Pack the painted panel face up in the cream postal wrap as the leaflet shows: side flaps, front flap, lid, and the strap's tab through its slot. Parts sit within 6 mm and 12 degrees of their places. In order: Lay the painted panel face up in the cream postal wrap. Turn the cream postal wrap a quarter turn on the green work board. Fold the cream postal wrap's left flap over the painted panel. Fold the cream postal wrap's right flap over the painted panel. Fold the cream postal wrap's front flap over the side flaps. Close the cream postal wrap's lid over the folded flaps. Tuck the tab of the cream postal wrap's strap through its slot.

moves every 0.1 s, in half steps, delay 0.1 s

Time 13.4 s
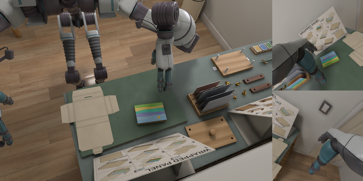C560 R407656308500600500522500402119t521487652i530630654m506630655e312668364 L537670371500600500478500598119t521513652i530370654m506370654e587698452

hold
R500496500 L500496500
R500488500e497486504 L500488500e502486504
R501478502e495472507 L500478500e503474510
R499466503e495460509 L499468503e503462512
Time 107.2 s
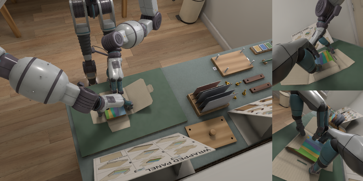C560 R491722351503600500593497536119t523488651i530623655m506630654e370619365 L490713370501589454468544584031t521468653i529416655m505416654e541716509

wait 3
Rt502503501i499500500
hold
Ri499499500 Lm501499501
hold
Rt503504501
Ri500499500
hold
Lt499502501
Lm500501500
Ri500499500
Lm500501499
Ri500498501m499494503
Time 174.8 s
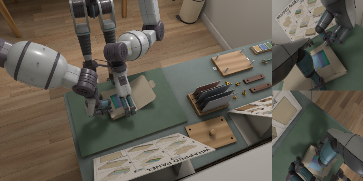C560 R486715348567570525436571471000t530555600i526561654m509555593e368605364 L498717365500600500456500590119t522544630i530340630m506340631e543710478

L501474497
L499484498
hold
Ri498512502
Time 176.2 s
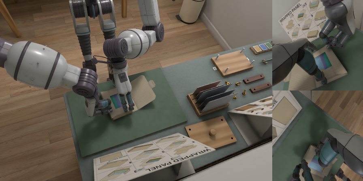C560 R486715348567570525436571471000t530555600i526561654m509555593e368605364 L498712365500600500456500590119t523515652i530369653m506366653e542710476

L503498501t498498500i500505501m500505501
L517478507497500504500t499495501i500505501m500506500
R498510501 L537454513495498509500t500493502i500507502m500505500
L560442524492498515500t500497501i500501500e543494530
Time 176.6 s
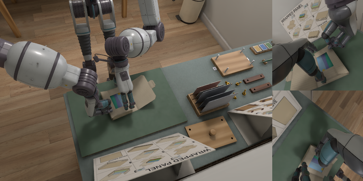C560 R486715348567570525436571471000t530555600i526561654m509555593e368606364 L502707367497600498456500590115t522510653i530375654m506373654e545709477

L582444536490500520500
L599460546489500528500i500498500m500501500
L610474554486500531500
L616486558483500535500
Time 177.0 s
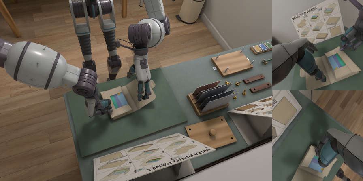C560 R486715348567570525436571471000t530555600i526561654m509555593e368606364 L521698376479597490456500590114t522509653i530374655m506374654e556709495

L615490556483500535500
L603506548485500529500
L586524536489500523500
L555548522493498517500
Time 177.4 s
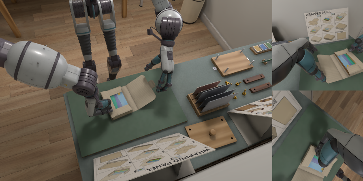C560 R486715348567570524436571471000t530555600i526561654m509555593e368606364 L541698386458589480457500590114t522509653i530374655m506375654e564705521

Ri497514503 L527568509
L506576504
L501568502
L498544501
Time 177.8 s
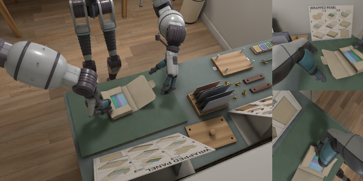C560 R486715348567570524436571471000t530555600i526561654m509555593e368606364 L544712387455587478456500590114t522509653i530374655m506375654e560706531

L499520498
hold
hold
R498512501 L476500487
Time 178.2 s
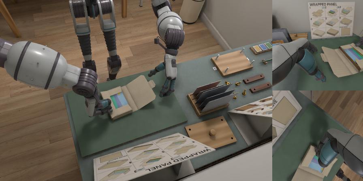C560 R486715348567570524436571471000t530555600i526561654m509555593e368606364 L544715387456587478456500590114t522509653i530374655m506375654e559707531

L451498477
L436494468500502500500
L433492466500504500500
R498512501 L433486466500510500500
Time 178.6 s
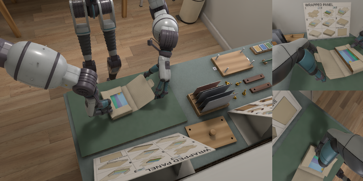C560 R486715348567570524436571471000t530555600i526561654m509555593e368606364 L532714382455587479457500590114t522509653i529374655m506375654e553710524

L434478465499518498500
L442478468495532489500i501500499
L449480471490546483500i501500499
L457484476485556478500i501499499
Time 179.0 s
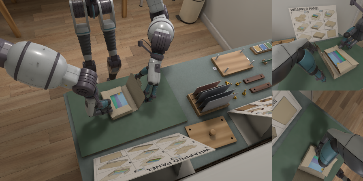C560 R486715348567570524436571471000t530555600i526560654m509555593e368606364 L520709375458590485478506597112t522509653i529377656m506375654e558709512

L464490480483562475500i501494497
L473498484480566476500i502492496
L480506490478568482500i502490495
L486512493478566486500i501495496e559458474
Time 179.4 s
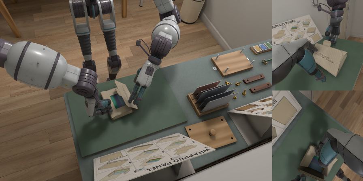C560 R486715348567570524436571471000t530555600i526560654m509555593e368606364 L514709372469595489526519595115t522509653i530373653m506375654e573700504

Ri497515503 L490514494480566485500e547462469
L490516494479568488500i500502500e539464461
L492518493479568488500i500505502e532468456
Ri497515503 L493522495480566490500i500506502e520478453
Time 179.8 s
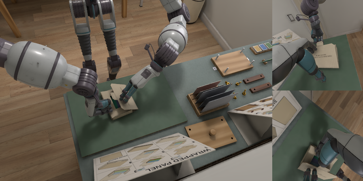C560 R486715348567570524436571471000t530555600i526560654m509555593e368606364 L511712371474596488569527567115t522509653i530372652m506375654e582693496

Ri497516503 L494520496483560493500i500505503
L496512497491536495500i500501502
L497510499499514498500
hold
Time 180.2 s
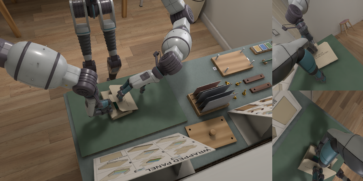C560 R486715348567570524436571471000t530554600i526560654m509555593e368606364 L511713371474596485585530543113t522509653i530375655m505376654e583690490

Ri497517503 Lm502498501
L493508499
R497510499 L481508493503502501500
R495510498 L468508489500504504500m502497501
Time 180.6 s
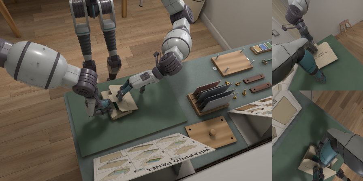C560 R486715348567570524436571471000t530554600i526560654m509555593e368606364 L510713370473595485585531542111t522509653i530375655m505379654e582691490

L460510486m502494501
R494510496 L464508486501502502500m501494501
R492510497 L472510489502502499500m501494501
R492508497 L479512492503502496500m500494500
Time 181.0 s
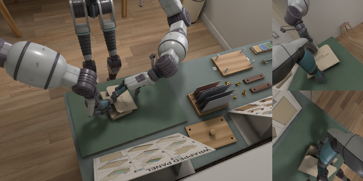C560 R485715348567570525436571471000t530554600i526560654m509555593e367606364 L503714368470594485585534540113t522509653i530375655m507376655e579693487

L483516493505500493500
R496510497 L485518492508500489500
L487516491507500488500m499496500
L486516493509500487500
